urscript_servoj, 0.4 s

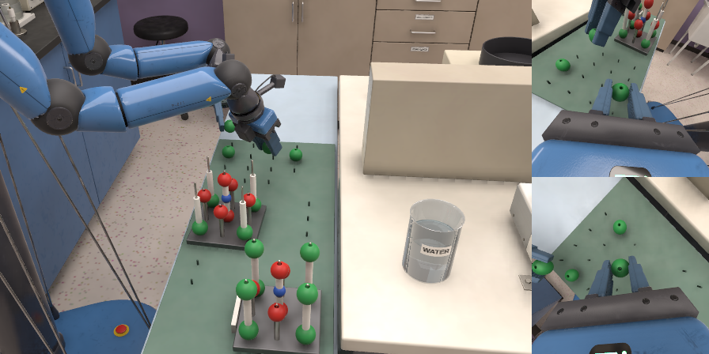R joints -33 26 69 13 -70 151, 563 152 92, 24 41 -88, 87 -50 0, 30. L joints 36 2 85 61 -100 81, 449 249 85, 34 -81 -47, -92 -38 0, 30. Torso joints 843. Base. Camera 752 -860 714, -16 81 -57, 98 18 -2
servoj([-0.5702, 0.4515, 1.2116, 0.2306, -1.2278, 2.6343]) # right
rq_move(172) # right
servoj([0.6292, 0.0319, 1.4842, 1.0563, -1.7529, 1.4056]) # left
rq_move(174) # left
set_torso([0.843])
set_base([0.000, 0.000, 0.0000])

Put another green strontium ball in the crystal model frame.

servoj([-0.4410, 0.3573, 1.5351, 0.2721, -1.4849, 2.5676]) # right
rq_move(199) # right
servoj([0.4216, -0.0794, 1.7333, 1.0887, -1.6381, 1.6282]) # left
rq_move(195) # left
set_base([0.000, 0.000, 0.0001])
